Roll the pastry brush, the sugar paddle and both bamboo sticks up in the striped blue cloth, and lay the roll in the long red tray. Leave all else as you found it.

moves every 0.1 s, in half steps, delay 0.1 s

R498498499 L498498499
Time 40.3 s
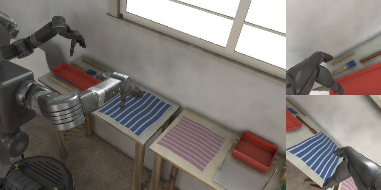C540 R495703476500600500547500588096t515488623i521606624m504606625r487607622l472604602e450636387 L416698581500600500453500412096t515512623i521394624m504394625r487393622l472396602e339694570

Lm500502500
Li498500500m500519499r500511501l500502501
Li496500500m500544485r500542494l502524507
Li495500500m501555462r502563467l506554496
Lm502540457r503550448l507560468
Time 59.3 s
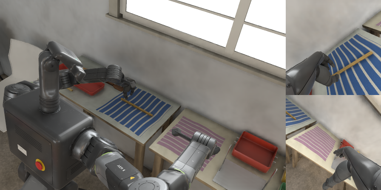C540 R568703399499600500558500582096t515488623i521606624m504606625r487607622l472604602e512637317 L493724517501600501442501418015t515474624i515432625m507457574r490460566l479461560e409704517

L386496537
L386494537
L385494538
L386494539e376484500
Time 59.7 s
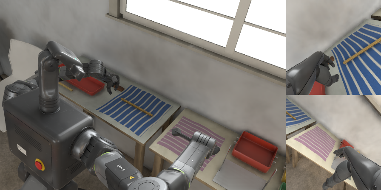C540 R568703399500600500558500582096t515488623i521606624m504606625r487607622l472604602e512637317 L470724524501600501442502418015t515474624i515432625m507457574r490460566l479461560e386705520

L386494539e371476491
L386492539e372470482
L385492541
L384492543
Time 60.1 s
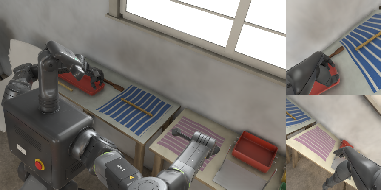C540 R568703399500600500558500582096t515488623i521606624m504606625r487607622l472604602e512637317 L448723532501600501442502418015t515474624i515432625m507457574r490460566l479461560e361701518

L388492545
L387494542
L388496540
L390496541
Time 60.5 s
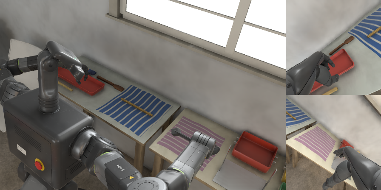C540 R568703399500600500558500582096t515488623i521606624m504606625r487607622l472604602e512637317 L425722540501600501442501418015t515474624i515432625m507457574r490460566l479461560e337691509

L391500544
L394504546
L399512546
L402516548
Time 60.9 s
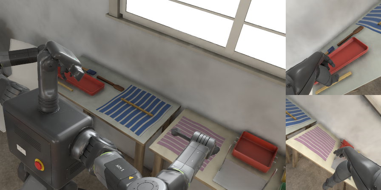C540 R568703399500600500558500582096t515488623i521606624m504606625r487607622l472604602e512637317 L404722548501600501442501418015t515474624i515432625m507457574r490460566l479461560e320675495

L419526541
L447534528
L473540513
R502500501 L492534502
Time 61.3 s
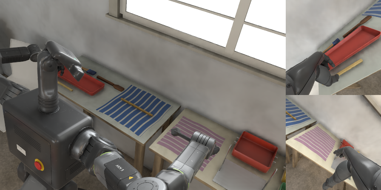C540 R567703399500600500558500582096t515488623i521606624m504606625r487607622l472604602e512637317 L390728555501600501442501418015t515474624i515432625m507457574r490460566l479461560e315665487

L501524498
hold
hold
hold
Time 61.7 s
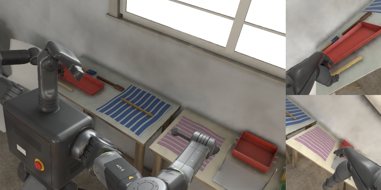C540 R568703399500600500558500582096t515488623i521606624m504606625r487607622l472604602e512637317 L389732554501600501442501418015t515474624i515432625m507457574r490460566l479461560e315665487

hold
hold
L504500502
L505502503
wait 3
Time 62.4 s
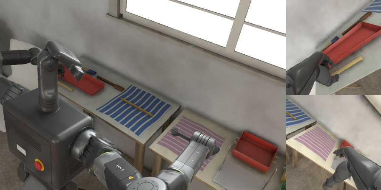C540 R568703399500600500558500582096t515488623i521606624m504606625r487607622l472604602e512637317 L390732555501600501442501418015t515474624i515432625m507457574r490460566l479461560e315666488

L500508500
L500520500501502498500
L499528502
L499526502
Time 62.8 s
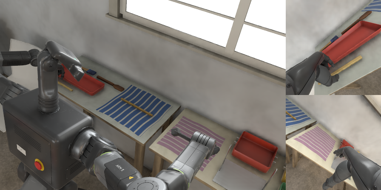C540 R568703399500600500558500582096t515488623i521606624m504606625r487607622l472604602e512637317 L390735555501600501442502419015t515474624i515432625m507457574r490460566l479461560e315666488

L499516502
hold
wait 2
L502500501
L502502501
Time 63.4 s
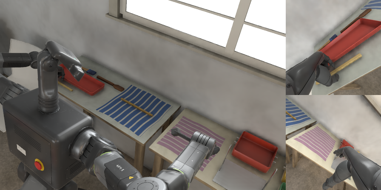C540 R568703399500600500558500582096t515488623i521606624m504606625r487607622l472604602e512637317 L390737555501600501442502419015t515474624i515432625m507457574r490460566l479461560e316667488

L500504500
L500504500
L500504500
L502506501
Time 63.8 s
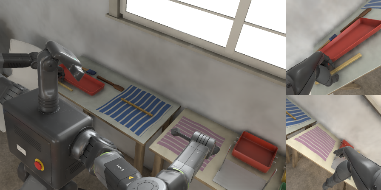C540 R568703399500600500558500582096t515488623i521606624m504606625r487607622l472604602e512637317 L390738555501600501442502419015t515474624i515432625m507457574r490460566l479461560e316667488

hold
L501504503
hold
hold
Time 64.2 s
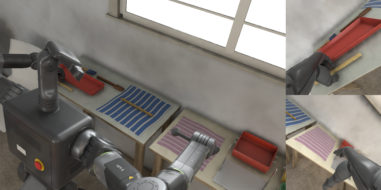C540 R568703399500600500558500582096t515488623i521606624m504606625r487607622l472604602e512637317 L390739555501600502442502419015t515474624i515433625m507457574r490460566l479461560e316667489

hold
Lt500498500i500502500
Lt500496500i500504500
Lt500496500
Lt500496500i500504500
Lt500496500i500504500
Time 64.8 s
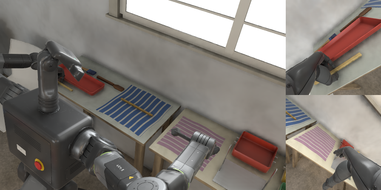C540 R568703399500600500558500582096t515488623i521606624m504606625r487607622l472604602e512637317 L390739555501600501442502419009t515470624i516436625m507457574r490460566l479461560e316667489

Li500504500
Lt499496500i500504500
Lt500496500i501505500
Lt500496500i501505500
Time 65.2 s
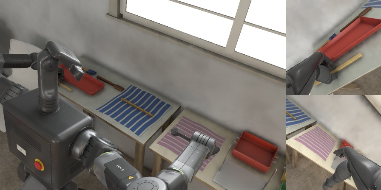C540 R568703399500600500558500582096t515488623i521606624m504606625r487607622l472604602e512637317 L390739555501600502442502419003t515466624i516440625m507457574r490460566l479461560e316667489

Lt500498499i500503499
Lt501491497i501509496m500500498r500500498l500500498
Lt502485494i503515494m500500497r500500497l501500497
Lt502483494i503515494m500500497r500500497
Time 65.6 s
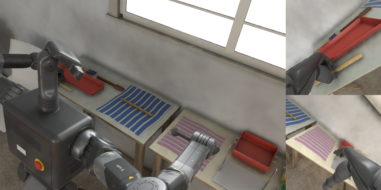C540 R568703399500600500558500582096t515488623i521606624m504606625r487607622l472604602e512637317 L390739555501600502442502419001t515465624i516443625m507456573r490460565l479461559e316667489

Lm500500497r500500497l501499497
Li502516494m500500497r500500497
Lm500500497r500500497l500500498
Lm500500497r500500497l500500498
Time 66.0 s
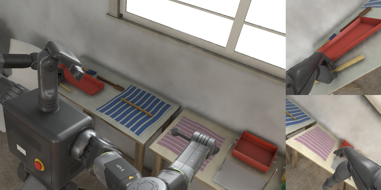C540 R568703399500600500558500582096t515488623i521606624m504606625r487607622l472604602e512637317 L390739555501600501442502419000t515464624i517443625m507456569r490460561l479460555e316667489

hold
L501494498i501515494m500500497r500499497l500499498
L501484498
L501468498
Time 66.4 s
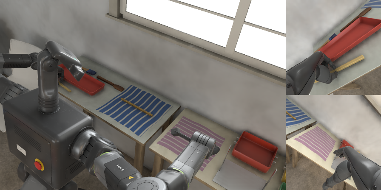C540 R568703399500600500558500582096t515488623i521606624m504606625r487607622l472604602e512637317 L390739555501600501442502419000t515464624i516443625m507456565r490459558l479460553e316667489

L501452498499500502500t503484494m500499498r500499499l500499499e494496490
L508440493
L520438488
L543448480r500499499
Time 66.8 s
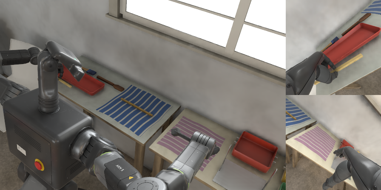C540 R568703399500600500558500582096t515488623i521606624m504606625r487607622l472604602e512637317 L391729554501600501442502419000t515464624i516443625m507455563r490458557l478459552e315666487

L568468470
L589486461
L598494457
L599496458500498500500
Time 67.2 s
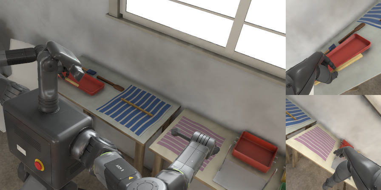C540 R568703399500600500558500582096t515488623i521606624m504606625r487607622l472604602e512637317 L404724548501600501442501419000t515464624i516443625m507455563r490458556l478458551e317672492

L601496459
L602498461e584578567
L605498460
L603498460
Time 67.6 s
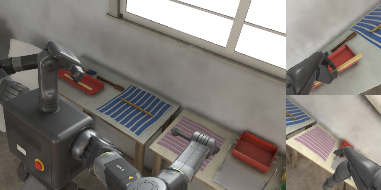C540 R568703399500600500558500582096t515488623i521606624m504606625r487607622l472604602e512637317 L424723540501600501442501418000t515464624i516443625m507455563r490458556l478458551e330688505

L602500457
L601498459
L599498458
L597498458
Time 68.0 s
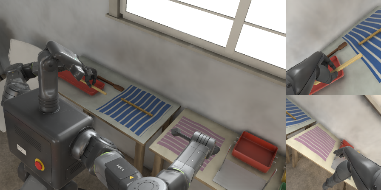C540 R568703399500600500558500582096t515488623i521606624m504606625r487607622l472604602e512637317 L445723532501600501442501418000t515464624i516443625m507455563r490458556l478458551e352699515

L598500457
L600500456e617512514
L599500458
L598498459
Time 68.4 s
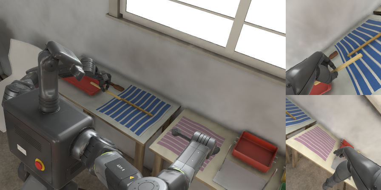C540 R568703399500600500558500582096t515488623i521606624m504606625r487607622l472604602e512637317 L465723523500600501442501418000t515464624i516443625m507455563r490458556l478458551e375704520

L597496458
L593496457
L593500452
L590510450e592498476
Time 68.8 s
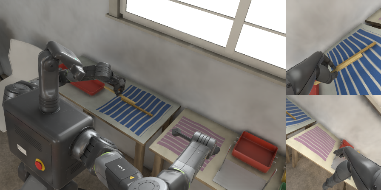C540 R568703399500600500558500582096t515488623i521606624m504606625r487607622l472604602e512637317 L484723515500600501442501418000t515464624i516443625m507455563r490458556l478458551e398705519

L584520449e583500472
L564532457
L540538471
L518538487
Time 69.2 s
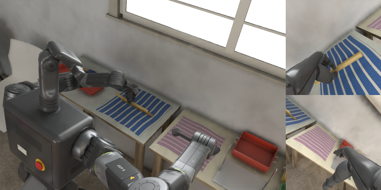C540 R568703399500600500558500582096t515488623i521606624m504606625r487607622l472604602e512636317 L500728506500600501442501418000t515464624i516443625m507455563r490458556l478458551e414705514

L505532496
L498522499
hold
hold
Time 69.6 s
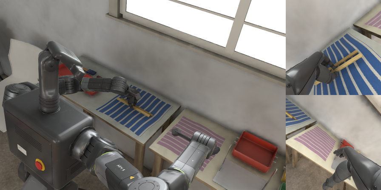C540 R568703399500600500558500582096t515488623i521606624m504606625r487607622l472604602e512636317 L501734505500600501442501418000t515464624i516443625m507455563r490458556l478458551e415709512

L498498499
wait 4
L496496500
hold
hold
hold
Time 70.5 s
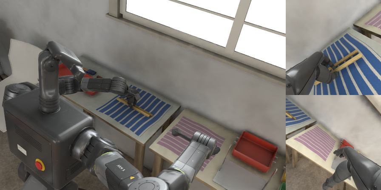C540 R568703399500600500558500582096t515488623i521606624m504606625r487607622l472604602e512636317 L501734505501600501442501418000t515464624i516443625m507455563r490458556l478458551e415709512

L501512498
L502524496501502498500
L502522496
hold
hold
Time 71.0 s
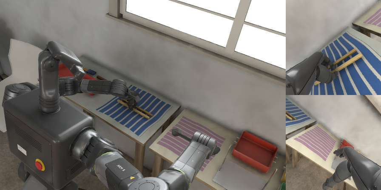C540 R568703399500600500558500582096t515488623i521606624m504606625r487607622l472604602e512637317 L502737505501600501442502419000t515464624i516443625m507455563r490458556l478458551e414711511

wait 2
L498500499
L498502499
L498504499
L498504499
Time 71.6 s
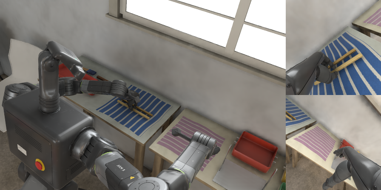C540 R568703399500600500558500582096t515488623i521606624m504606625r487607622l472604602e512636317 L502738504501600501442502419000t515464624i516443625m507455563r490458556l478458551e414711511

L498506499
L498506499
Lt502485495r499499499l500500499
L497500501
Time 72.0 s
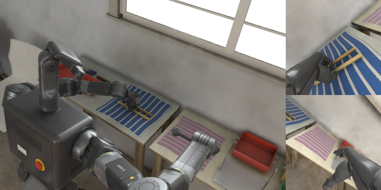C540 R568703399500600500558500582096t515488623i521606624m504606625r487607622l472604602e512636317 L502739504501600501442502419000t515464624i516443625m507455563r490458556l478458551e414712511

hold
hold
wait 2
Lt501488497i502512496
L500498500t501496499i501504499
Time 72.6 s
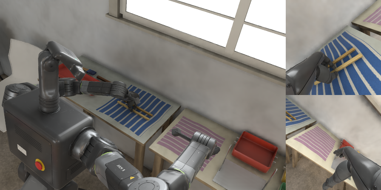C540 R568703399500600500558500582096t515488623i521606624m504606625r487607622l472604602e512636317 L502739504501600501442502419000t515464624i516443625m507455563r490457556l478458551e414712511

Lt500501500i500499500
Li500499500
Lt500501500i499498500
Lt500501500
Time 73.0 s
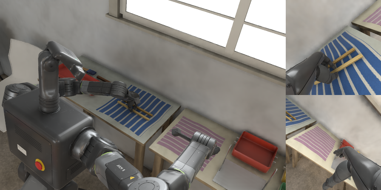C540 R568703399500600500558500582096t515488623i521606624m504606625r487607622l472604602e512636317 L502739504501600501442502419003t515466624i516441625m507455563r490457556l478458551e414712511

Li500499500
hold
Li500499500m500500502r500501502l500501501
L497492501t500501500i499498500m500501505r500502504l500501503
L498482499m500501504l501502506
